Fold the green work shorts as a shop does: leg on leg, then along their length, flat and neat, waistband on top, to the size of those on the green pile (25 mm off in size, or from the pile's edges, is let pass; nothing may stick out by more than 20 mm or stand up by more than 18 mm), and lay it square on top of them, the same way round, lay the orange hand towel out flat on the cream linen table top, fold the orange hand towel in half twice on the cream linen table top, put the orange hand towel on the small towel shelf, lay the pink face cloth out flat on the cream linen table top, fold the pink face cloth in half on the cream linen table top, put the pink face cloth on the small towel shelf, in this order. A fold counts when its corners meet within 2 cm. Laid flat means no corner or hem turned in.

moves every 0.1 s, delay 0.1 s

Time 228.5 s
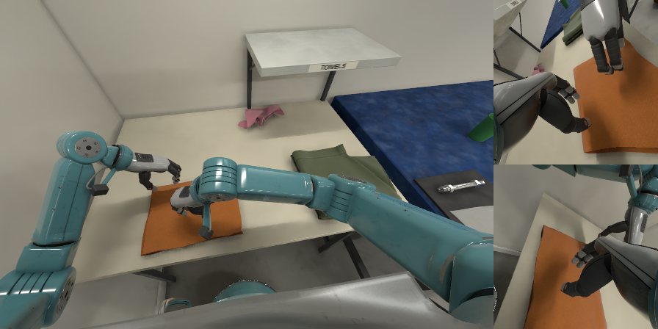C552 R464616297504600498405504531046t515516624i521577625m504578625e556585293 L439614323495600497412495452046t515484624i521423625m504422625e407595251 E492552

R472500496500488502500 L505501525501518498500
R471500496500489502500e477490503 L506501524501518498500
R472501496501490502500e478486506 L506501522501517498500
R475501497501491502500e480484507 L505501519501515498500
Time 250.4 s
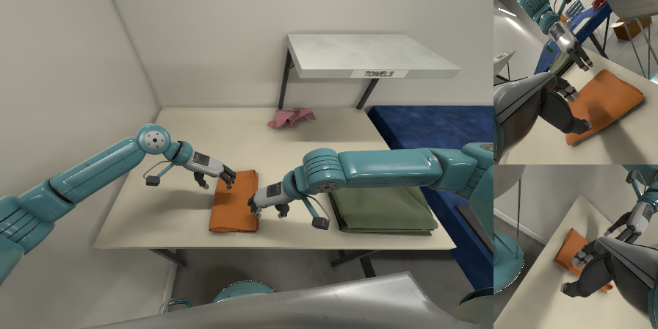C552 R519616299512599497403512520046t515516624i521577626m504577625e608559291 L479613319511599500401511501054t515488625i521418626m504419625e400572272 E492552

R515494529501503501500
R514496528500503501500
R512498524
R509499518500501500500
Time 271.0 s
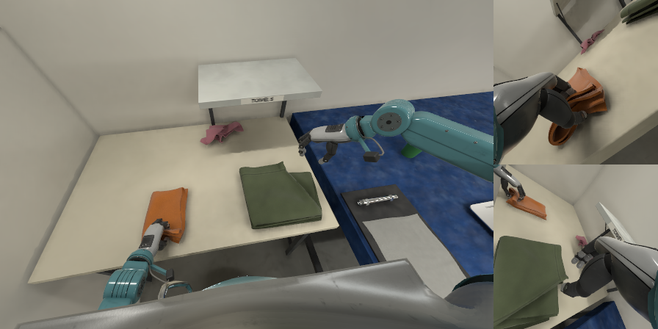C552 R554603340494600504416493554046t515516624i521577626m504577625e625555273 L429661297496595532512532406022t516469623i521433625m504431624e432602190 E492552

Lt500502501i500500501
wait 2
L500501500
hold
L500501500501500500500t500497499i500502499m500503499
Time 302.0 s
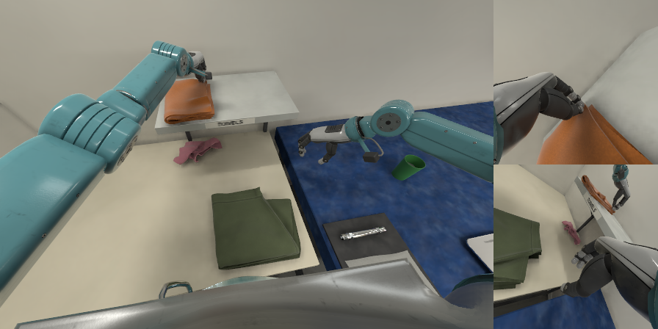C552 R554604340494600504416493554046t515516624i521577626m504577625e625555273 L462577411503591541493541409000t515455623i522448625m503453625e445543298 E492552

L502484495499500500500
L502484490e480510499
L504485482498499500500e474515497
L506489475496498500500e474517494
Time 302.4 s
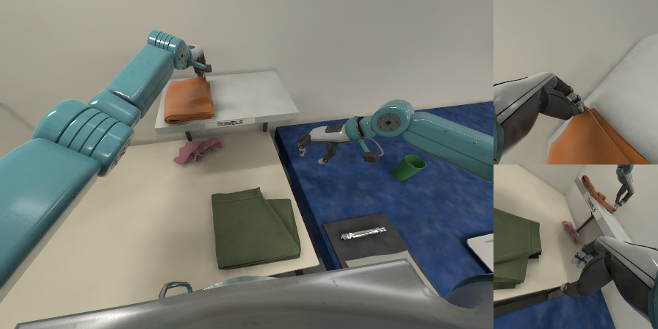C552 R554604340494600504416493554046t515516624i521577626m504577625e625555273 L463571409503592540493540409000t515455623i522448625m503453625e440545298 E492552

L506493472496497500500
L506496471496497500500t502485494m501503498
L506499471495497500500
L506500472495497500500
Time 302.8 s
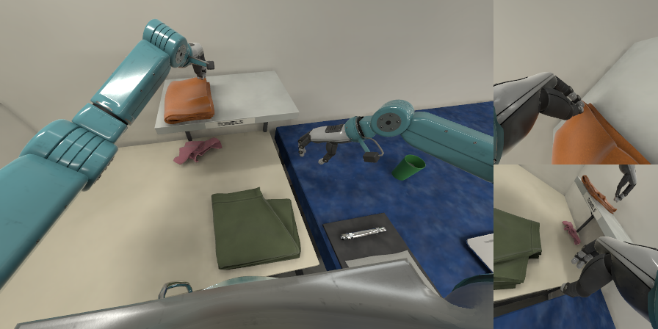C552 R554604340494600504416493554046t515516624i521577626m504577625e625555273 L465567397501593536497536407000t515455623i522448625m503453625e430553296 E492552

L507501472496497500500m501504497
L506502472496497500500
L505503474496497500500
L504503477496497500500
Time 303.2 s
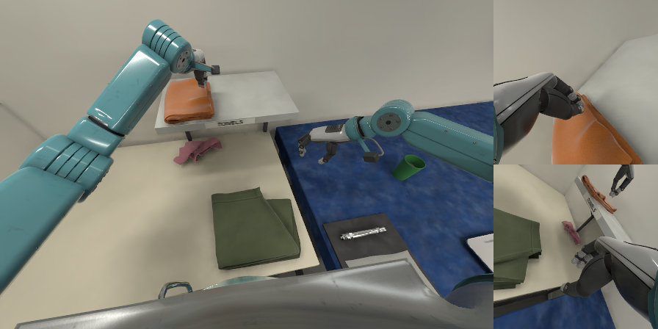C552 R554604340494600504416493554046t515516624i521577626m504577625e625555273 L468568385499595530501530405000t515455623i522448625m504452624e426558294 E492552

L504503482496498500500
L503502487
L502502493499499500500
hold
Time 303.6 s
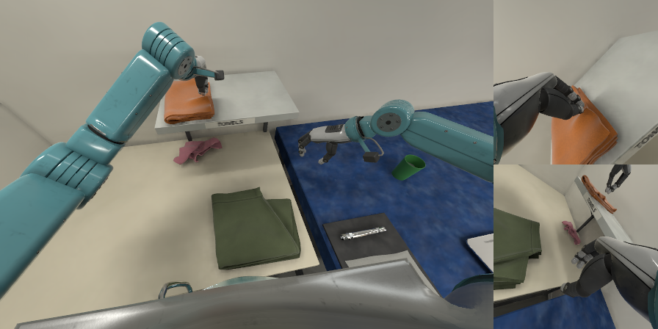C552 R554604340494600504416493554046t515516624i521577626m504577625e625555273 L469569376499596526504526404000t515455623i522448625m504452624e425561292 E492552

hold
hold
L500500499
L501502498
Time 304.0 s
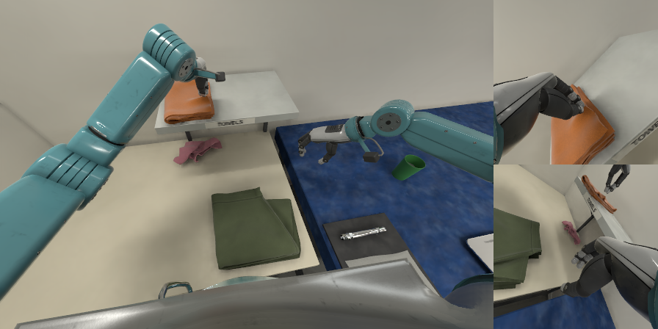C552 R554604340494600504416493554046t515516624i521577626m504577625e625555273 L469569376498597526505526404000t515455623i522448625m504452624e425561292 E492552

L501504496
L501505495
L501506494
L501507494
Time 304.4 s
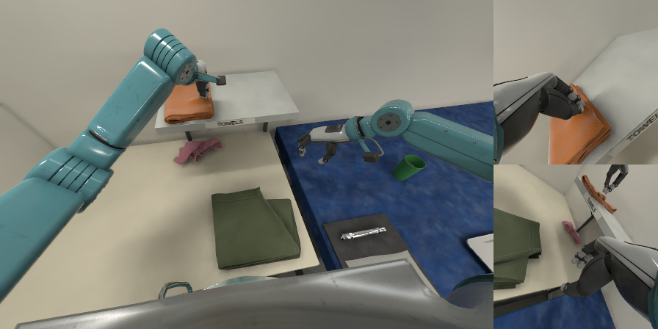C552 R554604340494600504416493554046t515516624i521577626m504577625e625555273 L470571374498596526505526404000t515455623i522448625m504452624e425563291 E492552

L501507495e495503497
L501507496
L501508497
L501510497
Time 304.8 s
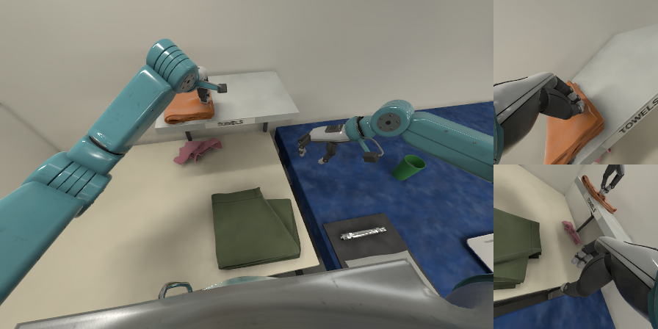C552 R554604340494600504416493554046t515516624i521577626m504577625e625555273 L470574372498597526505526404000t515455623i522448625m504452624e423564290 E492552

L500508496m500506497
L500506496t502485493
L501504495
L501502494m501505498
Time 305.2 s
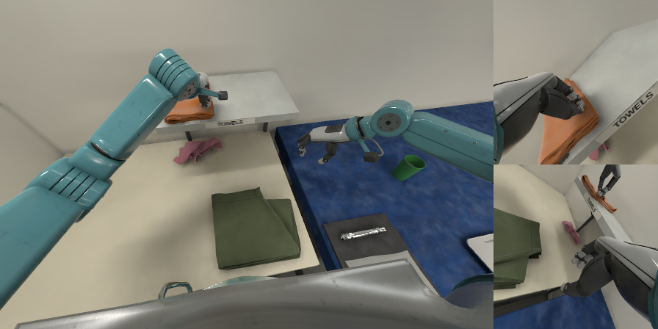C552 R554604340494600504416493554046t515516624i521577626m504577625e625555273 L470577370498596526505526404000t515454623i522447625m504452624e423567289 E492552

L501501494
L501501495
hold
L501501499
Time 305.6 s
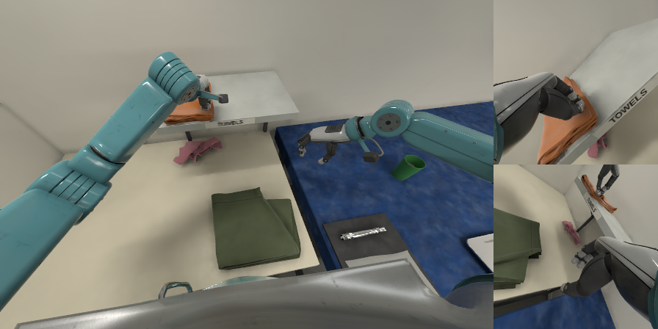C552 R554604340494600504416493554046t515516624i521577626m504577625e625555273 L471577368498596526505526404000t515454623i522447625m504452625e422568288 E492552

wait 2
L501497500
L501494499
L500489499
L500486499
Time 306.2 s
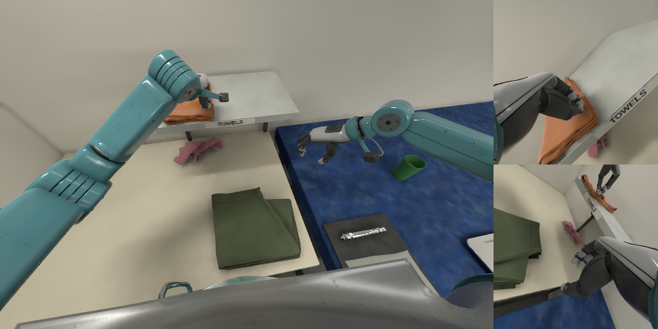C552 R554604340494600504416493554046t515516624i521577626m504577625e625555273 L471576368498597526505526404000t515454623i522447625m504452625e422567289 E492552

L499486498502500500500t502485494
L498487496504500500500
L496489492506500500500
L495491489507500500500
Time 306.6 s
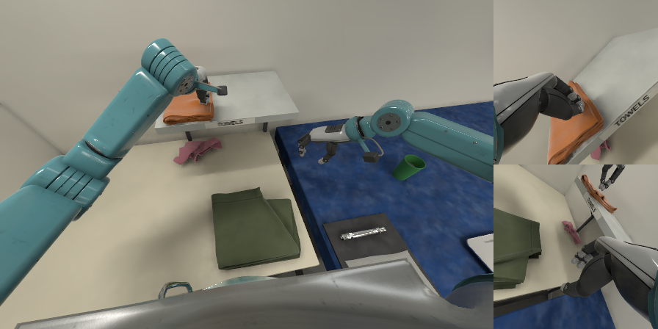C552 R554604340494600504416493554046t515516624i521577626m504577625e625555273 L471571367498596529504529404000t515454623i522447625m504452625e422566289 E492552

L495494489506500500500m500503497
L496497492504500500500
L498499496
hold
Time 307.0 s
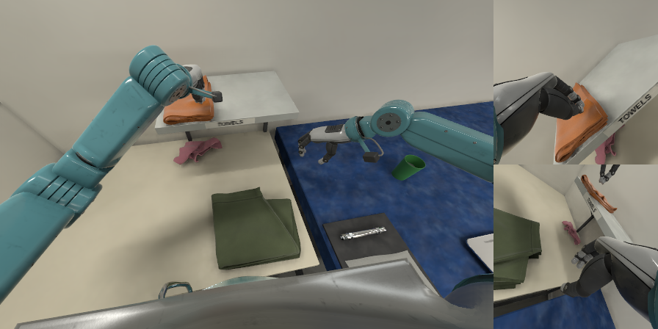C552 R554604340494600504416493554046t515516624i521577626m504577625e625555273 L469568363499593537504537407000t515454623i522447625m504452624e418568287 E492552

hold
L495500496500501500500t502486494
L489499490501502500500t502496497i499503498m500496500
L481499483502503500500t501514501i500488501m499483502
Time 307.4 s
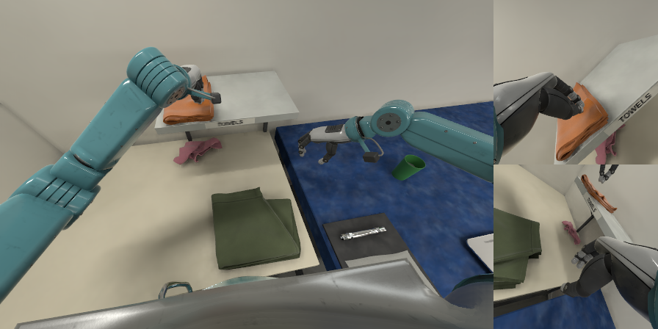C552 R554604340494600504416493554046t515516624i521577626m504577625e625555273 L468568362499593537504537407000t515454623i522447625m504452624e416569286 E492552

L475499477502503500500t500528502i501479501m499472503e469504481
L471499474501504500500t500527502i500483501m500478501
L471498474501505500500i499486499m501487499
L471499474501504500500i499494500
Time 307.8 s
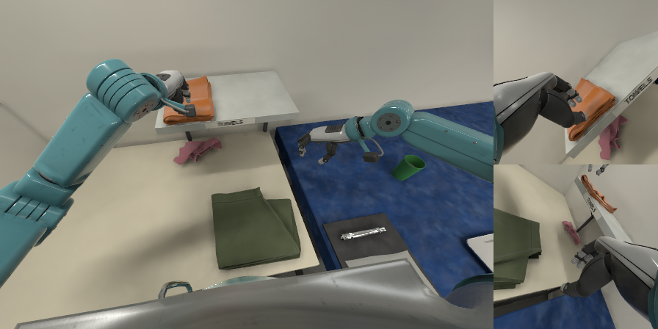C552 R554604340494600504416493554046t515516624i521577626m504577625e625555273 L458567353501592540500540408032t515476625i522430626m503428626e404571278 E492552

L472499475501504500500i500496500
L478499481501503500500
L485499488501502500500
L493500494
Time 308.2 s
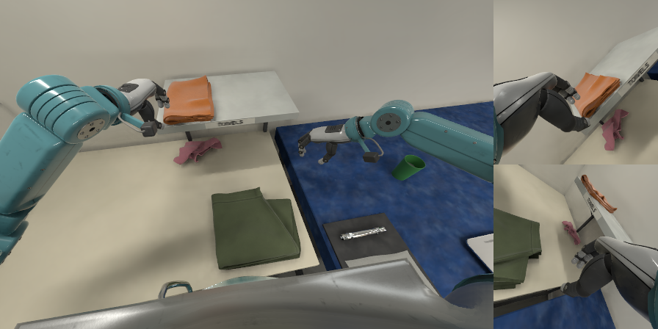C552 R554604340494600504416493554046t515516624i521577626m504577625e625555273 L447566344503591542494542410044t515483625i521424626m504424625e392571267 E492552

hold
hold
B500501500
B501507500
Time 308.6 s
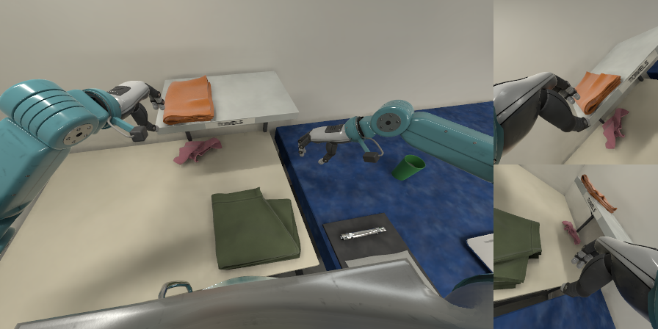C552 R554604340494600504416493554046t515516624i521577626m504577625e625555273 L445566342503591542493542410044t515483625i521424626m504423625e389571264 E492552

B502519500
B504533500
L495501500500500500500 B505544501
B506553501
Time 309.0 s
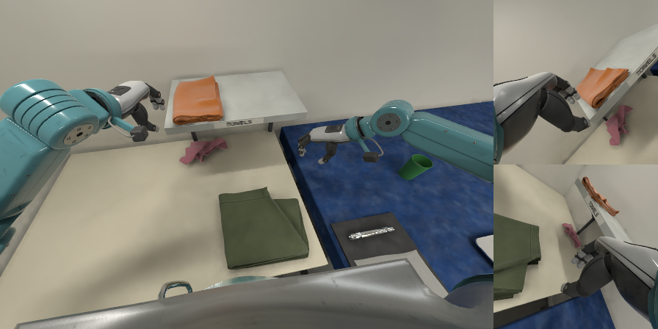C552 R554604340494600504416493554046t515516624i521577626m504577625e627555273 L445566342503591542493542410044t515483625i521424626m504423625e391571264 E492552

B507558501
L500500500 B507559500
B507558500
B506553501
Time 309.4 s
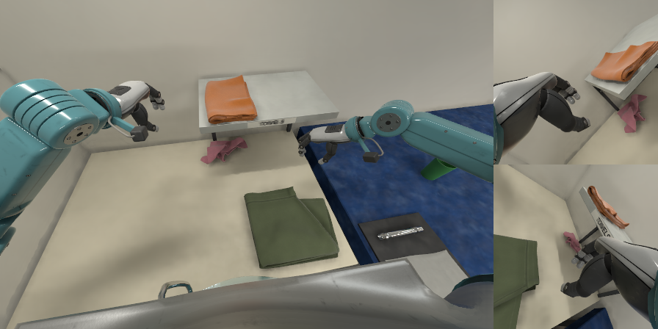C552 R555604340494600504416493554046t515516624i521577626m504577625e629555273 L445566342503591542493542410044t515483625i521424626m504423625e393571264 E492552

B505545501
B504535500
B503522500
B501509500
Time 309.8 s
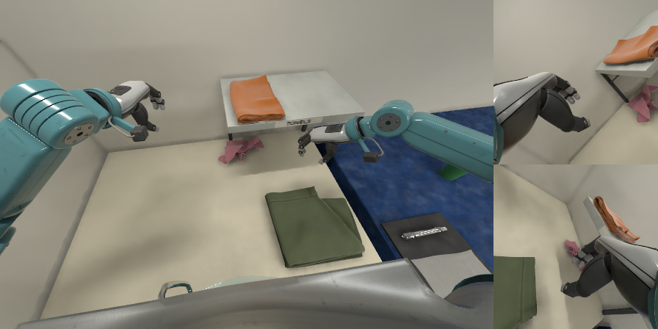C552 R555604340494600504416493554046t515516624i521577626m504577625e627555273 L445566342503591542493542410044t515483625i521424626m504423625e392571264 E492552

hold
hold
hold
hold
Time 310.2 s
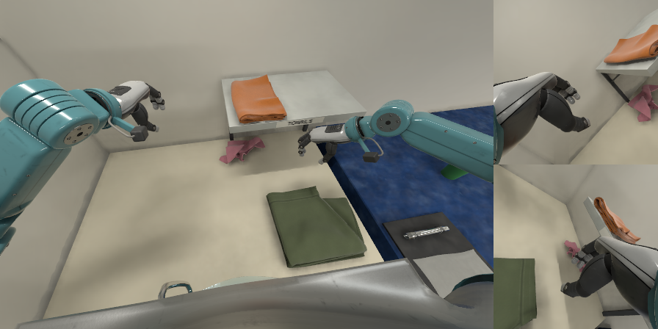C552 R554604340494600504416493554046t515516624i521577626m504577625e625555273 L445566342503591542493542410044t515483625i521424626m504423625e389571264 E492552

hold
hold
hold
hold
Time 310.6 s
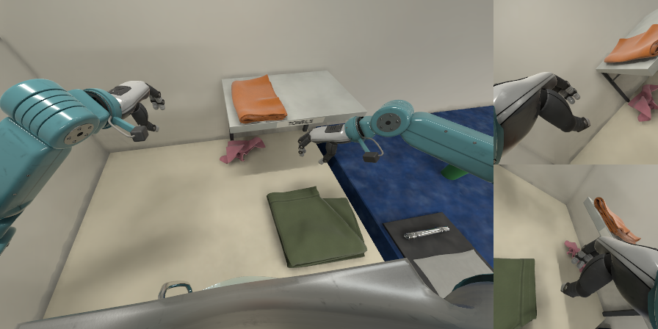C552 R554604340494600504416493554046t515516624i521577626m504577625e625555273 L445566342503591542493542410044t515483625i521424626m504423625e389571264 E492552

hold
L500501500
L500503500e502505500
R500499500e501503500 L500505500e503509501
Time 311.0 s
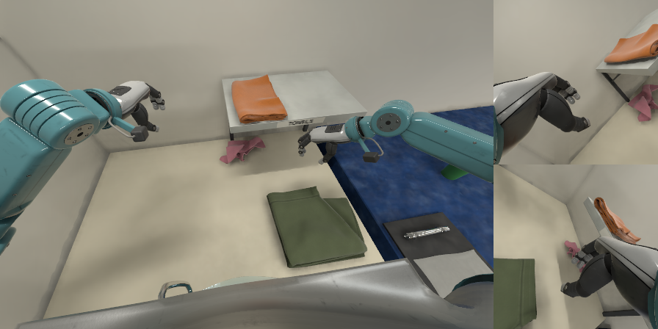C552 R554604340494600504416493554046t515516624i521577626m504577625e625555273 L445567342503591542493542410044t515483625i521424626m504423625e390571264 E492552

Re501504501 L500507500e503512502
Re501505501 L500509500e502513502
Re501507501 L500511500e502514502
Re501508501 L500512500e502516502
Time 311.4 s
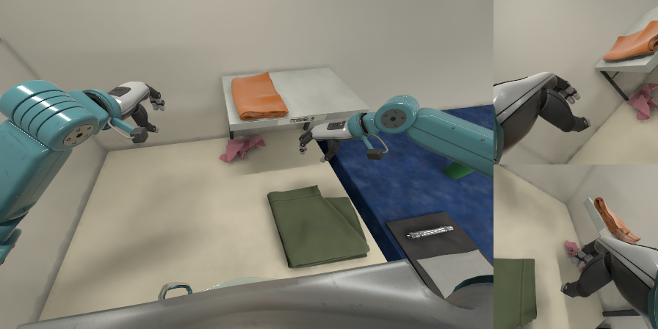C552 R555600339494600504416493554046t515516624i521577626m504577625e626553272 L445567341503591542493542410044t515483625i521424626m504423625e391572264 E492552

Re502509502 L500514500e502518502
Re502510502 L500516501e502519503
R500499500e502511502 L500517501e502521503
Re502513503 L500518500e502522503
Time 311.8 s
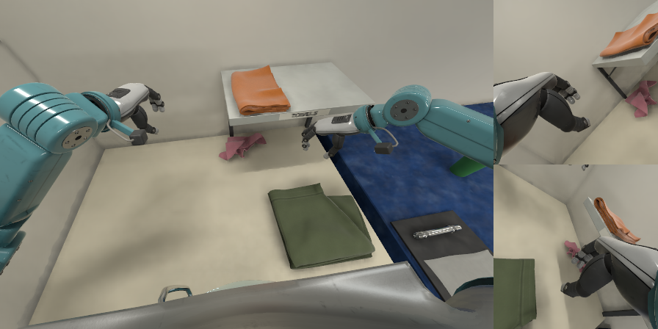C552 R555594337494600504416493554046t515516624i521577626m504577625e627551271 L445567340503591542493542410044t515483625i521424626m504423625e392573263 E492552

Re501514503 L500520500e502524503
Re501514504 L500521500e502525503
Re501514504 L500522500e502525503
Re501515504 L500522500e501525503
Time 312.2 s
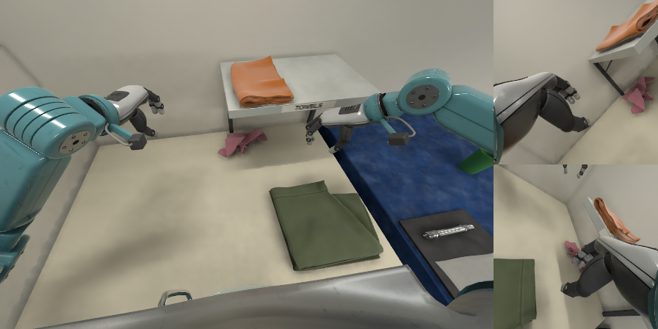C552 R555585335494600504416493554046t515516624i521577626m504577625e628548270 L445567338503591542493542410044t515483625i521424626m504423625e393575262 E492552

Re501515505 L500523500e501525503
Re501516505 L500523500e501526503
Re500516506 L500523500e501526504
Re500517506 L500523500e501526504
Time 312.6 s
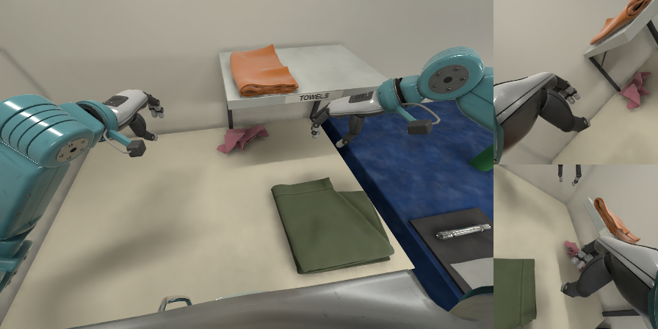C552 R555575332494600504416493554046t515516624i521577626m504577625e628545269 L446567335503591542493542410044t515483625i521424626m504423625e394577260 E492552

Re500517507 L500523500e501526504
Re499517507 L500522500e502526505
Re499517508 L500521500e502525506
Re499518508 L500521500e501524506
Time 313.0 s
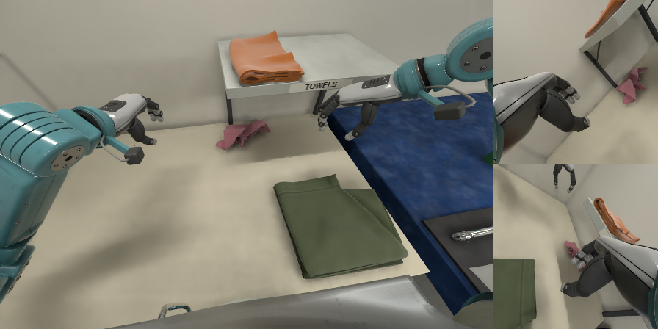C552 R556566328494600504416493554046t515516624i521577626m504577625e629542269 L446568331503591542493542410044t515483625i521424626m504423625e394578258 E492552

Re498518509 L500520500e501524507
Re498518510 L500518500e502524509
Re498517510 L500517500e502522508
R500501500e498515509 L500515500e502519506
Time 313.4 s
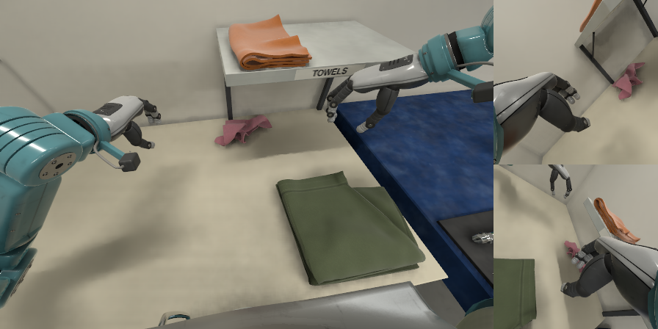C552 R556556324494600504416493554046t515516624i521577626m504577625e629540268 L447566327503591542493542410044t515483625i521424626m504423625e395579257 E492552

Re498512508 L500514500e502516504
Re498510507 L500512500e502515504
Re498509506 L500511500e502513503
R500501501e498507505 L500509500e502511503
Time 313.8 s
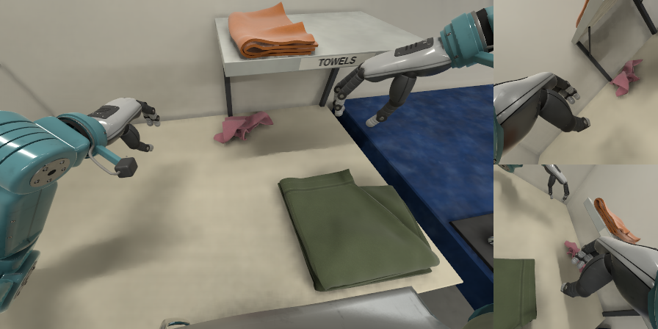C552 R557550322494600504416493554046t515516624i521577626m504577625e628540269 L447566324503591542493542410044t515483625i521424626m504423625e396581256 E492552

Re499506504 L500506500e502508502
L500504500e502506502
R500501500 Le502504501
hold
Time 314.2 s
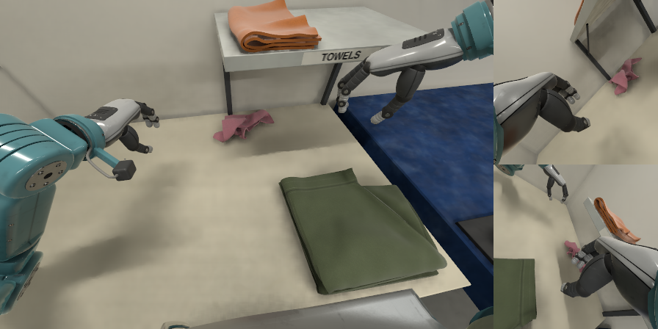C552 R557548321494600504416493554046t515516624i521577626m504577625e628540270 L447565323503591542493542410044t515483625i521424626m504423625e397582256 E492552

hold
L500501499
hold
hold
R499506501501502501500t500505500i500495500m500495500 L502503503499501500500t500498500i500501500m500501501
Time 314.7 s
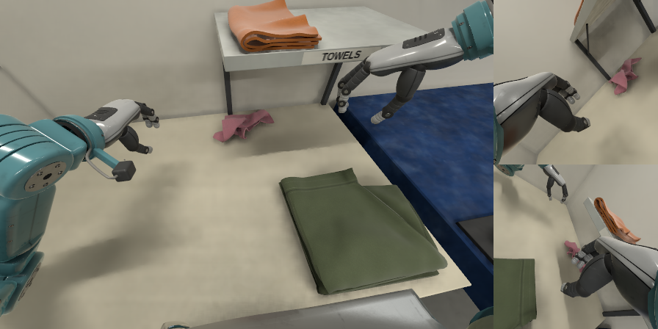C552 R557548321494600504416493554046t515516624i521577626m504577625e628540270 L447565323503591542493542410044t515483625i521424626m504423625e398583256 E492552

R497514503502504502500 L504505506499502500500t501493499i500504499m500501500
R496522505503507504500t500503500i500498500m500499500 L507507508498503500500t500496500i500503500m500502500
R494527508504509505500t501508499i500495499m500498499 L508509510498504500500t500496500i500502500
R492531511505511506500t500501500i500498500m500499500 L511511513498504500500t500491498i500506499m500504499
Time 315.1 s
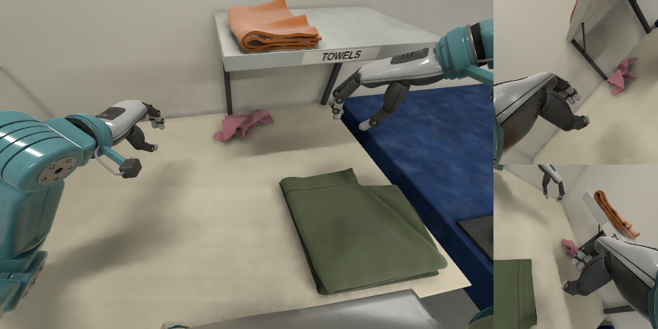C552 R555555323491599508421488560038t515520624i521573625m504574625e630540266 L449568325504592540490540409038t515478624i521427625m504425625e399583257 E492552

R490533514506512506500t500507499i500495499m500497500 L513512514497505500500t500499500i500501500m500501500
R490532516506512506500t500498500i500501500m500499500 L514512514497505501500t500502500m500502500
R489531517506512507500i500502500 L515513514497505501500
R487529519506512506500m500501500 L515513515497505500500
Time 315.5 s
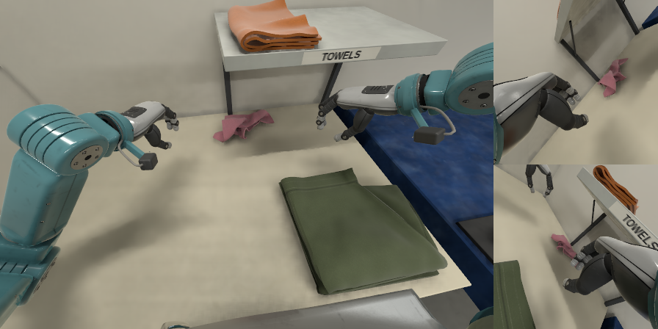C552 R551568329484597518434476571032t515524624i521570625m504572625e632542261 L455573331506593536483536408034t515477624i521428625m504427625e402584259 E492552

R486527521506511505500 L516513515497506500500
R485526525505511504500 L518512515498506500500t500501500
R485525529504511503500 L520513514498507501500
R484523533504510502500 L520513514498507501500
